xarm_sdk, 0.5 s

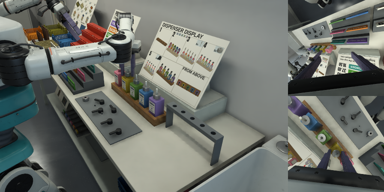R 575 -153 952, 0 1 -100, -41 91 0, 41. L 540 174 1090, 21 -60 -77, 41 77 -48, 128. Base. Camera -177 -895 1445, 66 55 -51, 64 -77 0
right.set_servo_cartesian([575.0, -153.4, 952.4, 179.8, 0.2, -155.6])
right.set_gripper_position(275)
left.set_servo_cartesian([539.6, 173.6, 1090.2, -148.2, 24.3, 166.1])
left.set_gripper_position(850)
base.move(0.0, 0.0, 0.0)

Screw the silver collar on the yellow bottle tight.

right.set_servo_cartesian([574.7, -153.3, 952.2, 179.8, 0.3, -155.5])
right.set_gripper_position(0)
left.set_servo_cartesian([539.7, 173.7, 1090.2, -148.2, 24.3, 166.1])
base.move(-0.1, 0.1, 0.0)
